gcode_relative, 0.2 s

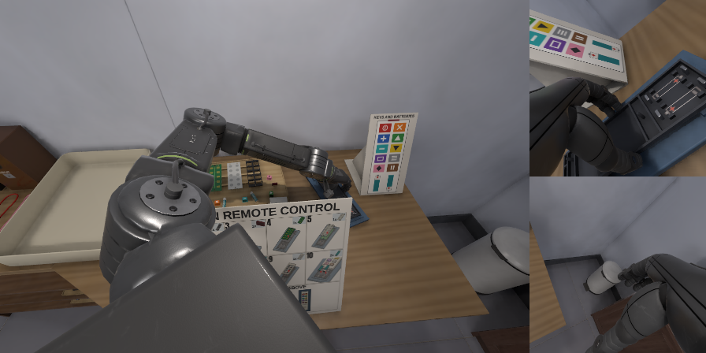R 505 -161 379, 0 0 -100, 100 0 0, 81, tips 13 -10 103, 18 89 104, 3 89 105, -11 90 102, -24 88 86. L 544 252 28, 8 -2 -100, -96 28 -8, 53, tips 12 -7 105, 20 -72 105, 6 -73 105, -9 -36 47, -18 -35 43. Base. Head 53 49. Camera 100 62 600, 39 52 -76, 80 -61 0

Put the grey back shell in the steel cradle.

T2 G91 G1 X0.5 Y0.1 Z-1.4 A0.6 B1.8 C0.0 S38.6
